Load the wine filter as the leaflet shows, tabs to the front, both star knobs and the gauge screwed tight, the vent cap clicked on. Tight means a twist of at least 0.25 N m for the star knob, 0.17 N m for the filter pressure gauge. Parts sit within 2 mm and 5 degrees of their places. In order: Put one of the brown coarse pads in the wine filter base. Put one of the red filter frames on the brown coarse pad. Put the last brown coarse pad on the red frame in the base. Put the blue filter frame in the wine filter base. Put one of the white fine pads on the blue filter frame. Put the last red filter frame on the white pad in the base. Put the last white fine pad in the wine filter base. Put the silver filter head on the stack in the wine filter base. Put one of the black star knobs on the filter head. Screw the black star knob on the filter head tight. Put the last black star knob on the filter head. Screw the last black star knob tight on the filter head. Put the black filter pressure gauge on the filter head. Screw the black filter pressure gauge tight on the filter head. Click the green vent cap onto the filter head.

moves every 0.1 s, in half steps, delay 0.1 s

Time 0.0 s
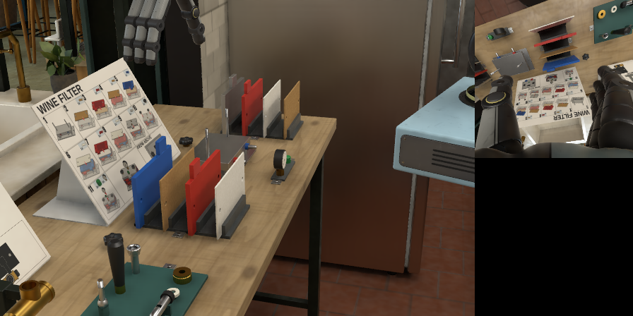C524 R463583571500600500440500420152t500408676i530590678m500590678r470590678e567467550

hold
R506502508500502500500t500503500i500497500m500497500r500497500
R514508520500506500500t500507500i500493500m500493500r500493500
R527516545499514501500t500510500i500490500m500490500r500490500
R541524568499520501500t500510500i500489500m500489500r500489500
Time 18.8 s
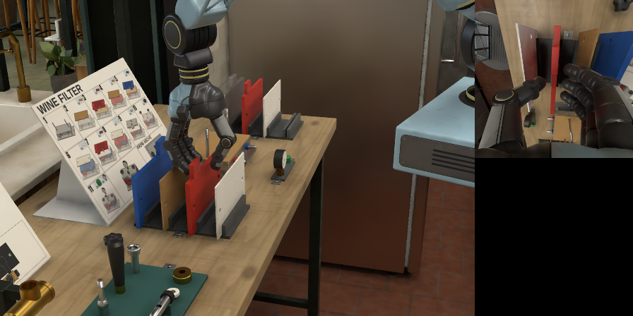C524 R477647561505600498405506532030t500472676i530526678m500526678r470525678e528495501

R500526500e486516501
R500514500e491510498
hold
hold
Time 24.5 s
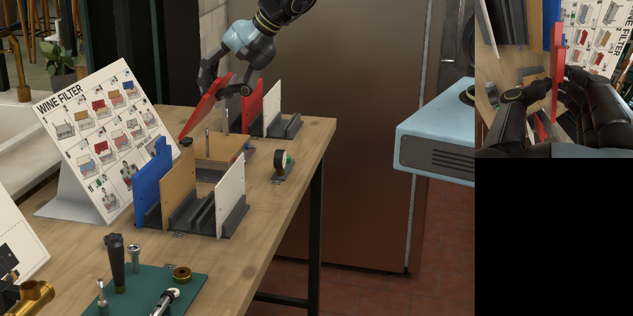C524 R486614592439577520427436524004t500487675i530513678m500514677r470514678e561467523

R516524551512500532500e401560509
R516528554512502535500e391572529
R516530554512502535500e389584546
R516532551510500533500e390594557
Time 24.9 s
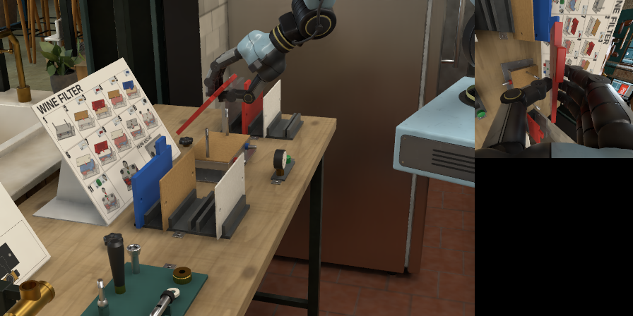C524 R488619603424560526443420519004t500487675i530513678m500514677r470514678e540480527

R514534550509500532500e398602570
R514536550509500532500e406608582
R514536550512500532500e418614593
R514538550512500532500
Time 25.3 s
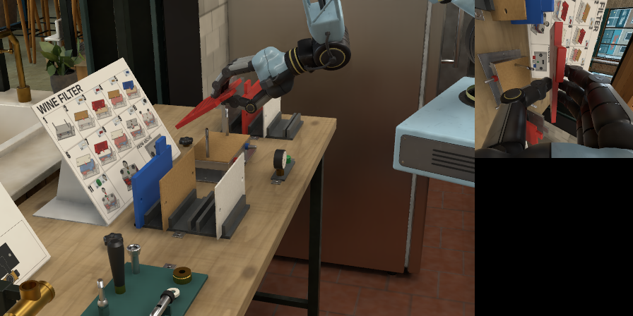C524 R491625613413540530462409513004t500487675i530513678m500514677r470514678e522501542

R514540550510500533500
R514544553509498535500
R516546554509498535500
R514546550509500532500e487616614
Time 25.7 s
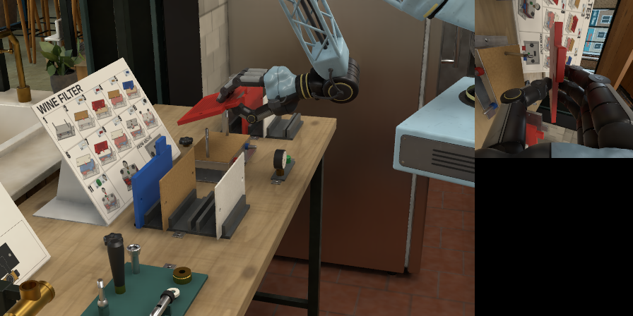C524 R493633624407518532483402505004t500487675i530513678m500514677r470514678e512525563

R511546542510500528500e508592614
R507536528507500519500e520560592
R505524515e520530558
R501510501499498504500e513510530
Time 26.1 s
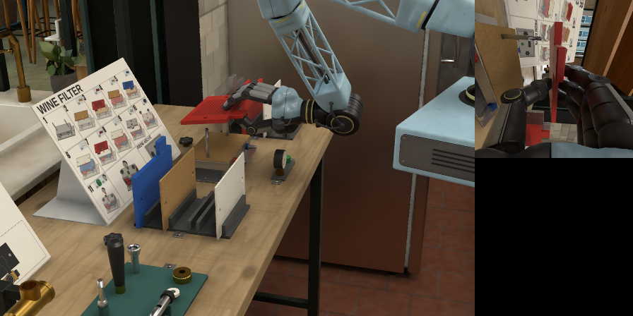C524 R495640632405501533499400500004t500487675i530513678m500514677r470514678e514539581

hold
Rt500525488i500480490
R500500500500500500500
R500498500
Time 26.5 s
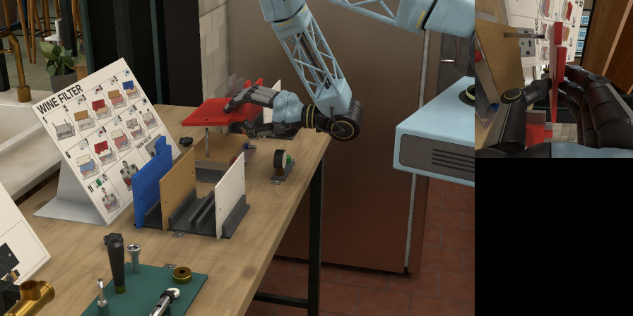C524 R496641632405500532500400500004t500487675i530513678m500513677r470514678e515539583

hold
hold
hold
R500504500
R500508500499500501500
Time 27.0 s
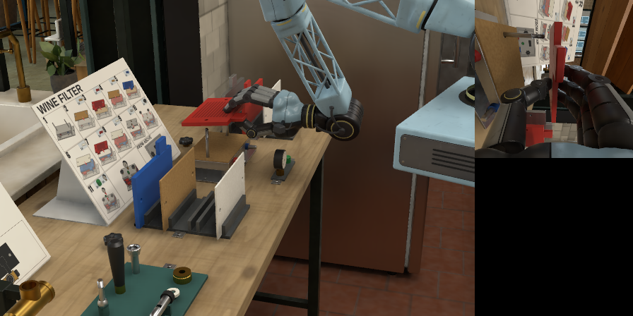C524 R496642632405500532500400500004t500486675i530513678m500513677r470514678e515539583

R500514500
R500516500499500501500
R500516500497500500500
R500516500497500497500
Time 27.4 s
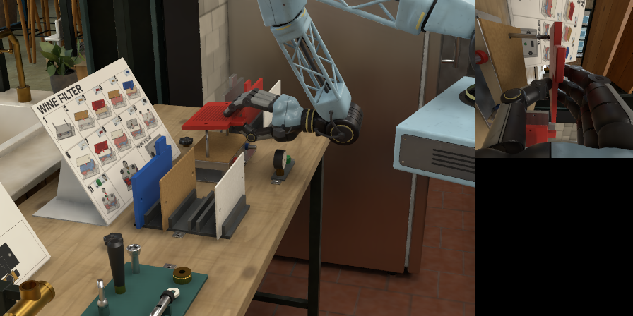C524 R495645632405500532500400501004t500486675i530513678m500513677r470514678e515542584

R500516500495500488500
R500518500493500478500
R500516500491500471500
R499520499490498467500
